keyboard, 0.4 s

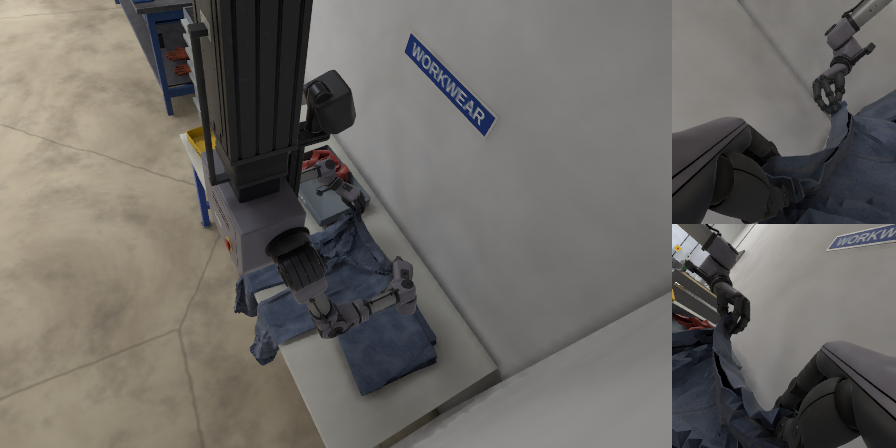R 461 1442 821, 3 82 57, 4 -57 82, 0, tips 11 43 123, 21 50 126, 5 58 124, -11 49 122, -29 50 109. L 316 1442 1081, 48 82 -31, -69 57 44, 0, tips 12 -50 122, 22 -63 125, 5 -64 126, -12 -57 121, -30 -58 109. Base. Camera 2415, 13 81 57, 99 -16 0

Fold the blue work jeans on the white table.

R> f36 s1 L> f36
